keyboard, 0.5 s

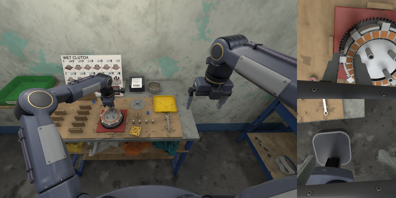R 212 386 339, 0 100 0, 100 0 1, 110. L -229 645 548, 0 100 4, 1 4 -100, 23. Base. Camera 723, 0 72 70, 100 0 0

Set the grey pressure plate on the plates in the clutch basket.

L> f1 z15
